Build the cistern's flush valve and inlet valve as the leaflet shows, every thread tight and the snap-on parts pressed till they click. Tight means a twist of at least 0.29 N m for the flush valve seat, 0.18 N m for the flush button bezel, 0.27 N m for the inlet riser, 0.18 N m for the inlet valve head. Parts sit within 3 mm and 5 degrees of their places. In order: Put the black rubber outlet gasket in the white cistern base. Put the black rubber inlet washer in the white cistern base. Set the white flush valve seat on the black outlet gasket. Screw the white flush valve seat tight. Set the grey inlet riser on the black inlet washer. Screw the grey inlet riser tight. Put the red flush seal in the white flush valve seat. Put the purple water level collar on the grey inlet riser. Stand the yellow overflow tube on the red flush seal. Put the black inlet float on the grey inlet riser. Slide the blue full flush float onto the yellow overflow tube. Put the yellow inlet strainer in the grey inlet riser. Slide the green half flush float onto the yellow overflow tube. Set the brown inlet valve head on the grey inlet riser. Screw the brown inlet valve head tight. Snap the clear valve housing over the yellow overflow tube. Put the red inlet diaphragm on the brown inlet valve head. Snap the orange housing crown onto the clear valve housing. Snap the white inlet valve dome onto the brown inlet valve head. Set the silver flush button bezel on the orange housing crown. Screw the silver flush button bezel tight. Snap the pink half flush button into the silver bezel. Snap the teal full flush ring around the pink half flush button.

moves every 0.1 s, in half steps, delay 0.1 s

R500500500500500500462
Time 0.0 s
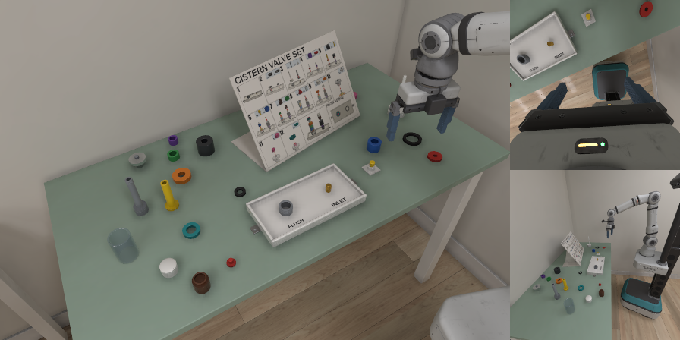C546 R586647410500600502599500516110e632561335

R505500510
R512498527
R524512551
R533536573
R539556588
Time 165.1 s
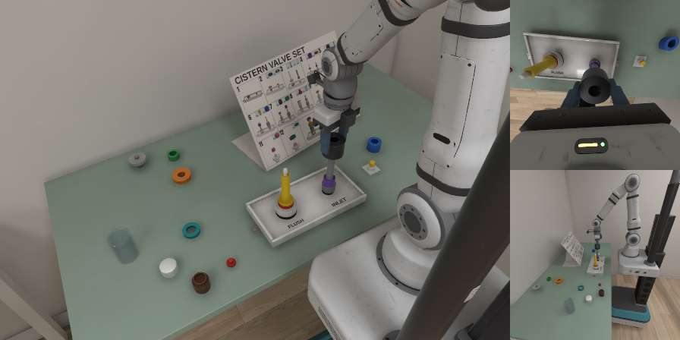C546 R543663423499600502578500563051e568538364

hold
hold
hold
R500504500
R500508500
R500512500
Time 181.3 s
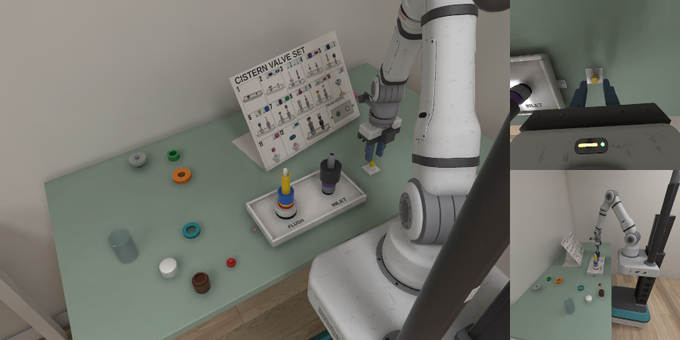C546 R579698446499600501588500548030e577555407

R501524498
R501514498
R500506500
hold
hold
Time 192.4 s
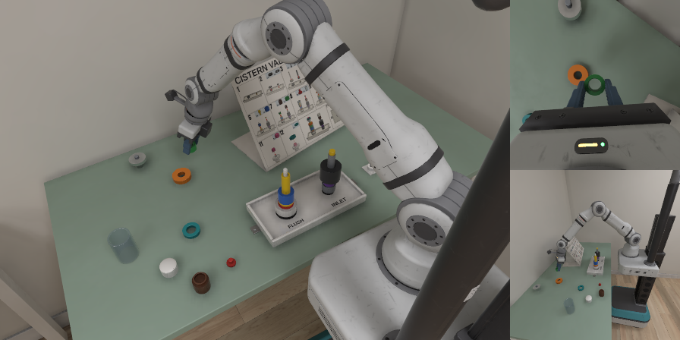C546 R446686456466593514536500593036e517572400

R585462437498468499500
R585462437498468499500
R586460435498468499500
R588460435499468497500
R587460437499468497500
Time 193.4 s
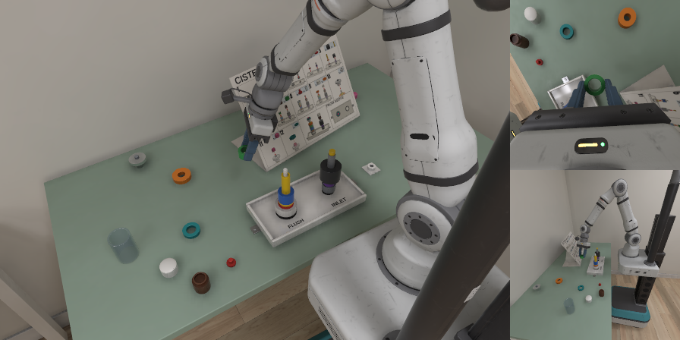C546 R489666424464593494482499598036e550544377

R586466435498466499500
R583474438498466499500
R563498455501472498500
R536524473501482498500
R514540490498490499500
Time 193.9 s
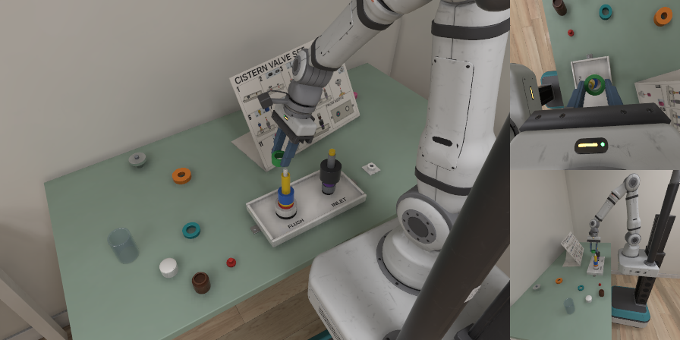C546 R509660409467593485456499590036e565538363

R505540497498496499500
R502526501
hold
hold
hold
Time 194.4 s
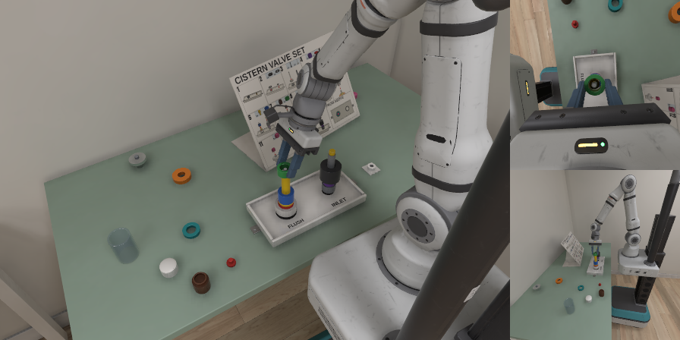C546 R511667408469593483452500588036e561539368

R503500499
hold
R503502499
R503506499
R500512500
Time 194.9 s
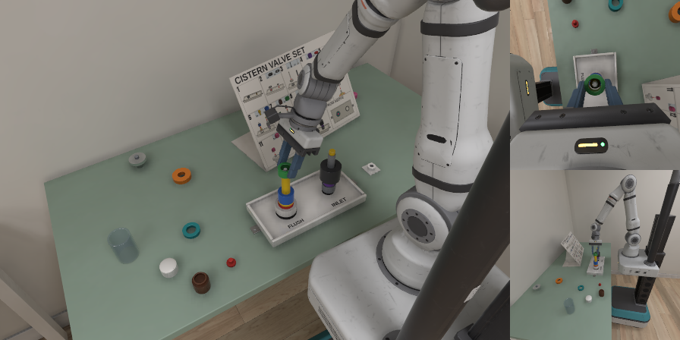C546 R512667408469593483452499588036e562539368

R500514500
R500510500
hold
hold
hold
R500518500
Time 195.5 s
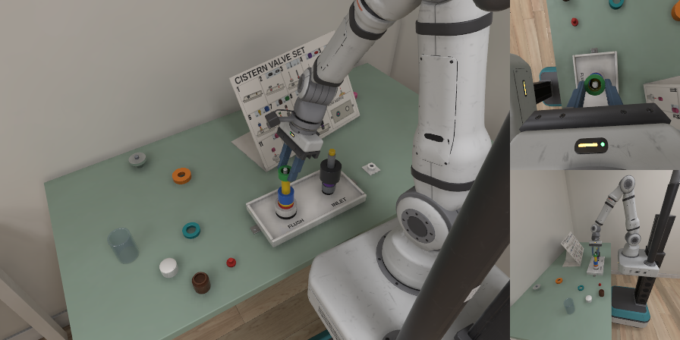C546 R512670408469593483452500588036e560540370

R500540500
R500558500
R499560502
R500546500
R500528500
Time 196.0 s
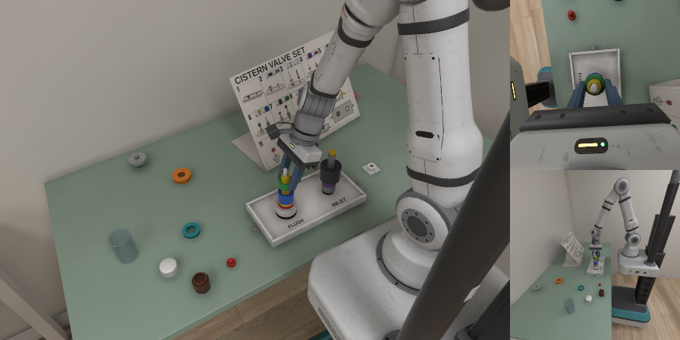C546 R511680408469593483452500588036e554543379

R501512498
hold
hold
R500500500
hold
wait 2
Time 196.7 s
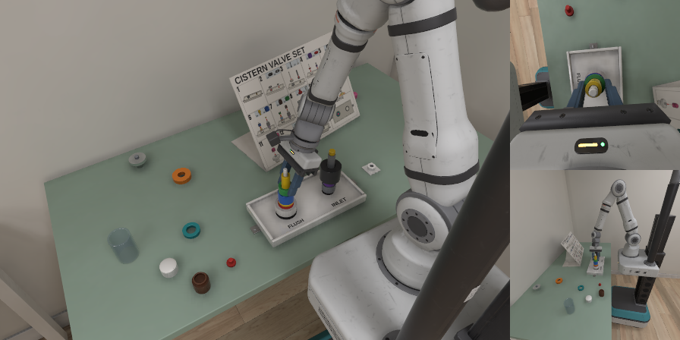C546 R512683408469593483452500588036e552545382

R500500500500500500514
R500500500500500500513
hold
hold
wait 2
R500478500
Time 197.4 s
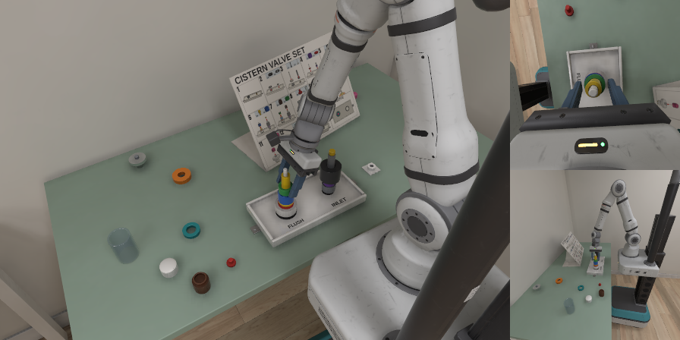C546 R512683408469593483452500588049e552545382

R500454500
R500424500
R500406500
R495410496501500498500
R486434485501498496500
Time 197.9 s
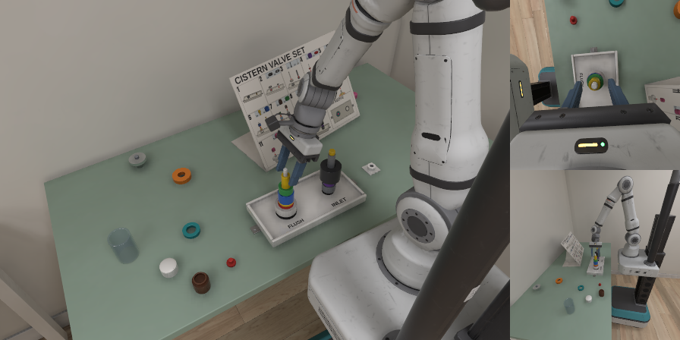C546 R511669408468593483452499588049e560540370

R463474463504496493500
R440506445506494489505
R429530432506492489500
R426538430506494489500
R426542428505494491500
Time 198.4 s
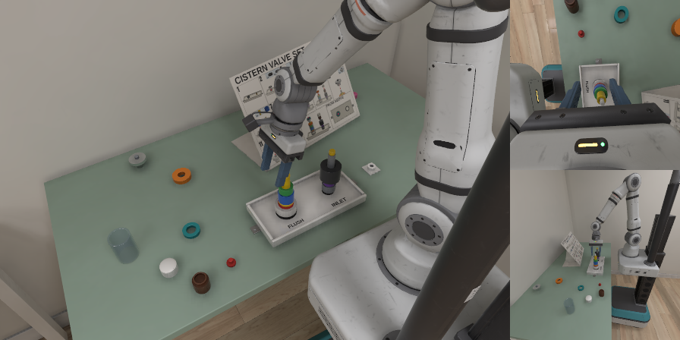C546 R501664398476596486449499586054e560538362

R424542428505494491500
R426544428505494491500
R426544428507494492500
R426544428507494492500
R426544428505494491500
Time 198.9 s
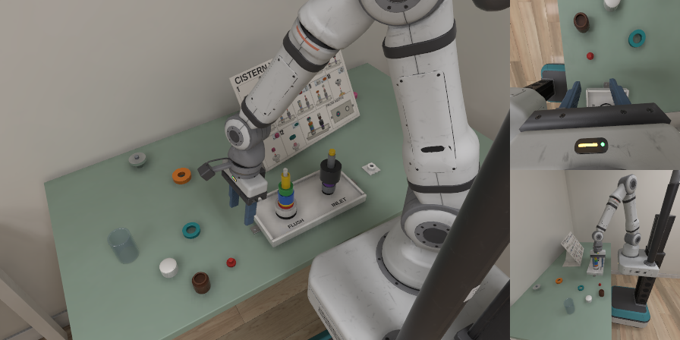C546 R482674380485598491444499583054e542543362

R426546428505494491500
R427550431507494490500
R433558435507494490500
R440562443507494492500
R460558462504494493500
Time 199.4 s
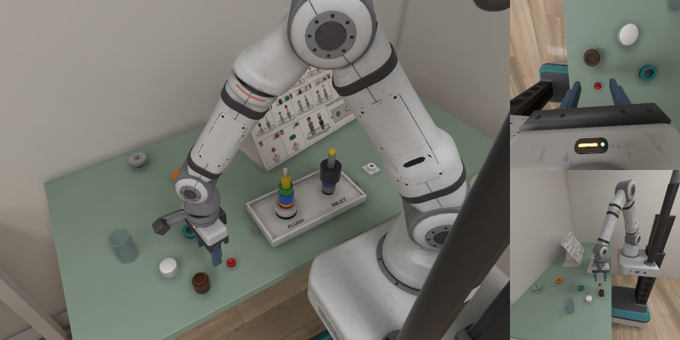C546 R464687362495600497440499580054e520553355

R479546479504496495500
R494526494
hold
R500500500
hold
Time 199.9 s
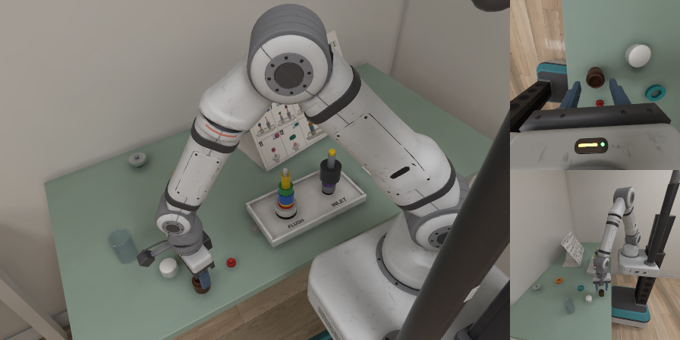C546 R458696356499600500438500578054e510561352

R500504500
R500520500
R501540503
R499548502
R499544502
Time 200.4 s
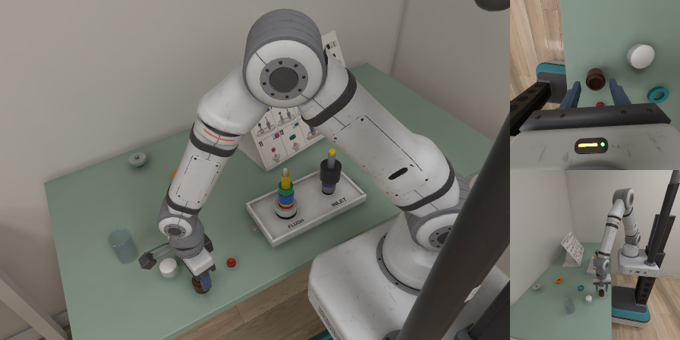C546 R458700356499600499438500578054e507563352

R500526500
R500510500
hold
R500500500500500500460
R500500500500500500460
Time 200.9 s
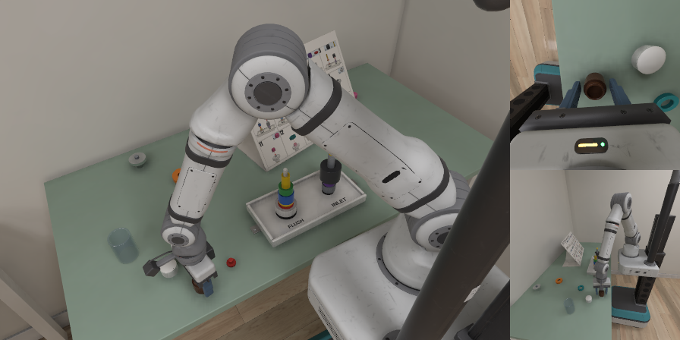C546 R458706357499600499438500578054e503567353

R500500500500500500460
R500500500500500500460
R500500500500500500460
hold
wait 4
R502476501
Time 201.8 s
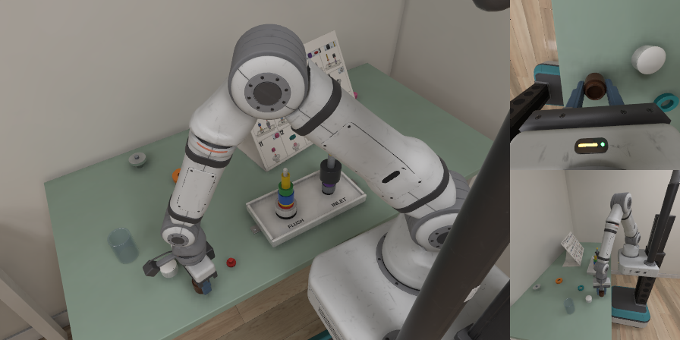C546 R458706357499600499438500578038e503567353

R509452505
R533434515
R563432526
R583438537
R594448542
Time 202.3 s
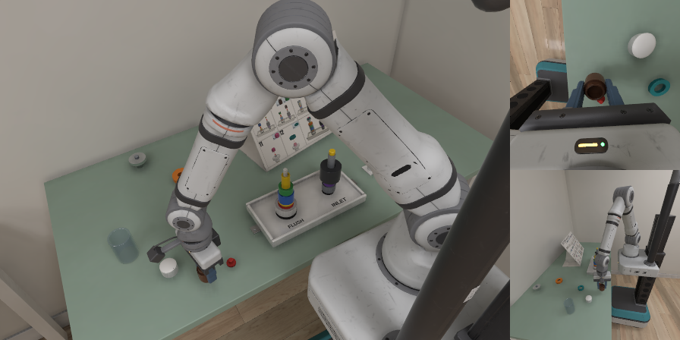C546 R464695359498600499438499578038e514558354

R597456543
R599460544
R601462546
R600464548
R596462553
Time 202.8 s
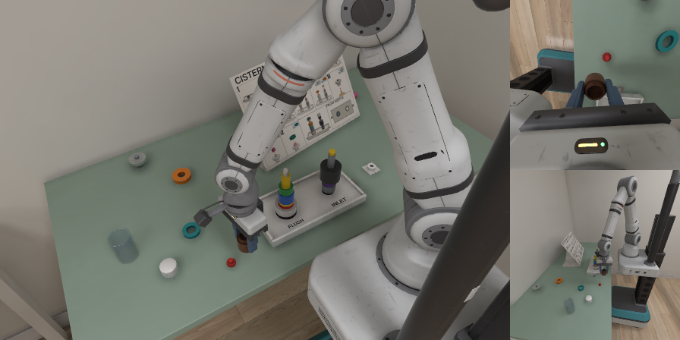C546 R489683370498600499438499578038e535545358

R593460559
R588460566
R582462572
R578462577
R575460582
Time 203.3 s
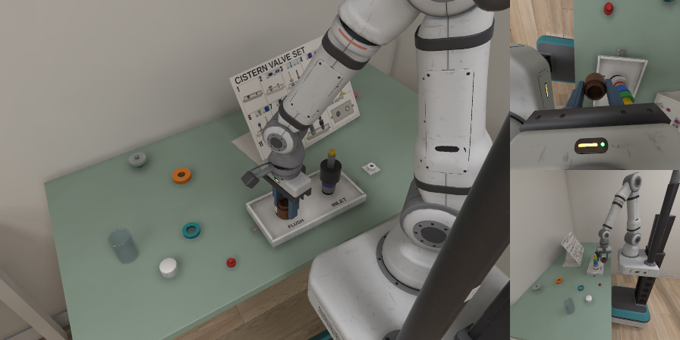C546 R512674386498600499438500578038e557538359

R572460586
R566460590
R565462592
R565464592
R566470590
